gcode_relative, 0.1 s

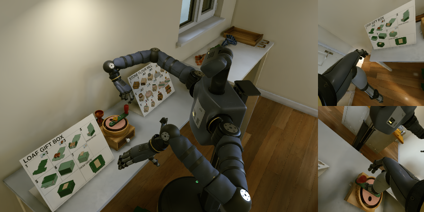R 469 -296 1042, 0 0 -100, -75 66 0, 40, tips 15 19 124, 24 74 125, 7 74 125, -10 41 66, -21 39 60. L 455 284 1138, 0 0 -100, -98 18 0, 96, tips 15 28 114, 21 -121 114, 4 -122 115, -13 -122 112, -29 -118 91. Base. Camera 545 941 1954, -18 -77 -61, -98 17 7

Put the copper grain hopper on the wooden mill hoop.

T1 G91 G1 X8.8 Y2.1 Z-0.1 A0.0 B0.0 C-5.5 S62.9
T1 M100 (thumb) 0.0 -9.0 0.0
T1 M100 (index) 0.0 8.0 0.0
T1 M100 (middle) 0.0 8.0 0.0
